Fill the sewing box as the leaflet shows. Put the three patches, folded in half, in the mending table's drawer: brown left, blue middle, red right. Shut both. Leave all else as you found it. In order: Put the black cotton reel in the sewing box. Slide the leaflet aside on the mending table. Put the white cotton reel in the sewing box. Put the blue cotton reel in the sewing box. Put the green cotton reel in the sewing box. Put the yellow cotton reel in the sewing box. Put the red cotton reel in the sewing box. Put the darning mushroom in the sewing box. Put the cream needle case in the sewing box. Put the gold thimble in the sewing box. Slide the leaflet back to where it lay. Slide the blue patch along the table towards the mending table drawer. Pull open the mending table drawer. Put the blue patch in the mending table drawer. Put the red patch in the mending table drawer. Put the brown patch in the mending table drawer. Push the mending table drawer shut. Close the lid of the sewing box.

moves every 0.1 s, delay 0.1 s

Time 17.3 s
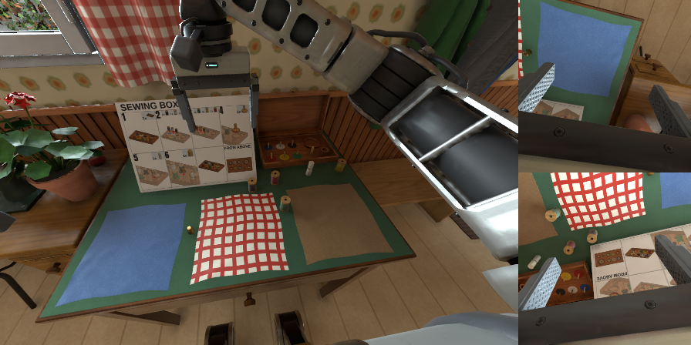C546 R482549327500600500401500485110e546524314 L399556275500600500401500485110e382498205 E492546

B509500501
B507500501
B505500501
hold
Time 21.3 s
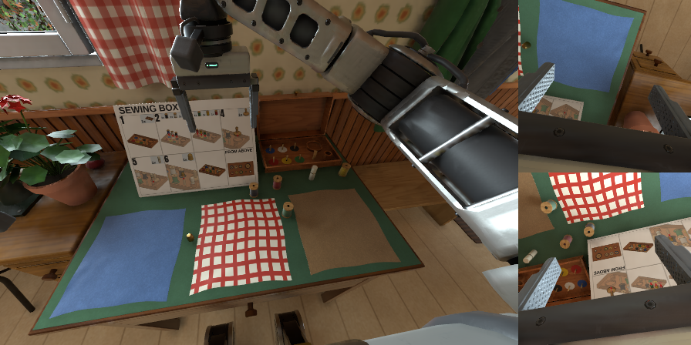C546 R482549327500600500401500485110e546524314 L399556275500600500401500485110e382497205 E492546

B496500500
B501500500
R500500502500498500500
R501501504501495500500e503494500
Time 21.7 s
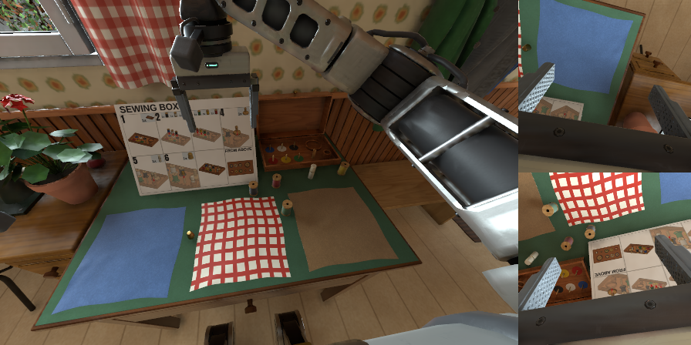C546 R482549327500600500401500485110e546524314 L399556275500600500401500485110e382498205 E492546

R503500505502491500500e509488499
R504498506502488500496e509487499
R504499509502486500500e508488499
R504500510502484500500e510488498
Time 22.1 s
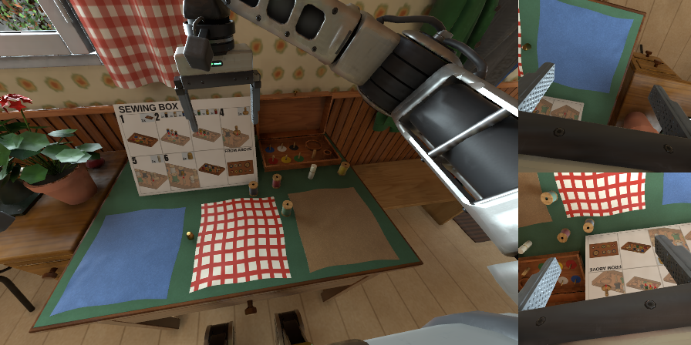C546 R483548329500600502404501473106e548520314 L399556275500600500401500485110e382497205 E492546

R505499510503483500500e509488498
R506498511503483500495e509488498
R506499511503483500500e508488498
R505500510503483499500e506490498
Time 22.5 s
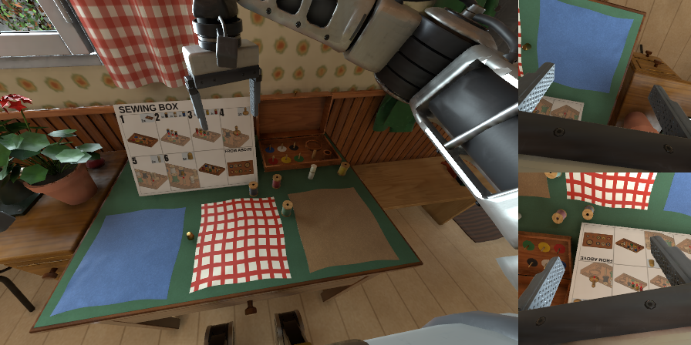C546 R485548334499600506414502450101e552515313 L399556275500600500401500485110e382497205 E492546

R505500510503484499500e505494499
R504499511503484499496e505497499
R504499512503483499500
R505499511503483499500
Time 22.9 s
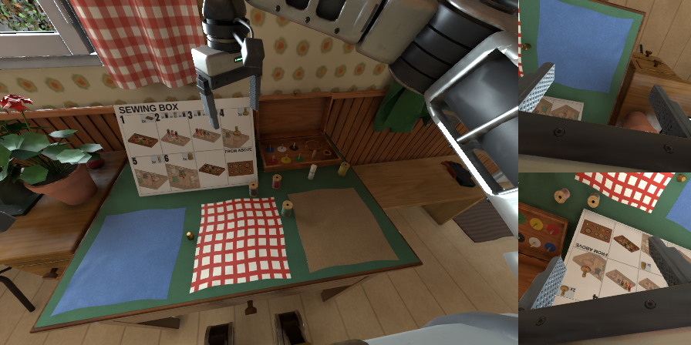C546 R487548338498599510429506430097e555512313 L399556275500600500401500485110e382498205 E492546

R505499511503484499500
R505499511503484498496
R504499510503483498500
R504499509503483498500
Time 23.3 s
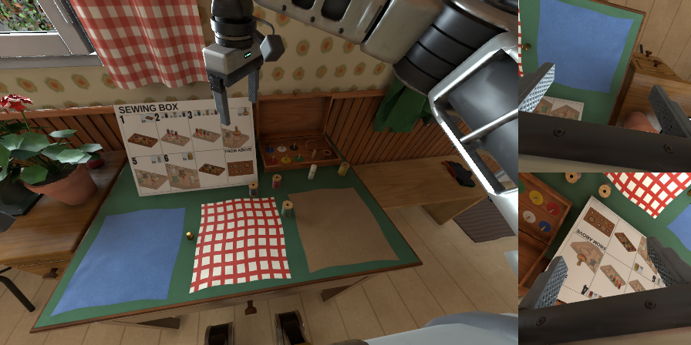C546 R490548344497599514452511413093e557513313 L399556275500600500401500485110e382498205 E492546

R505499510503484498500
R505499510503484498495
R505499510504484498500
R505499511504484497500
